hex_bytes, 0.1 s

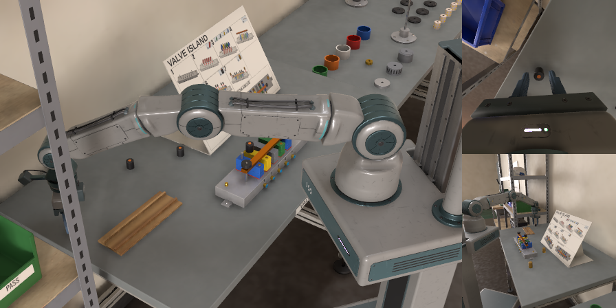R -396 1116 1157, 0 100 0, -11 0 99, 41. Base. Camera 1148, 0 62 79, 100 0 0

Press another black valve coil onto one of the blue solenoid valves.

7FF7FC817800800800A09800800800
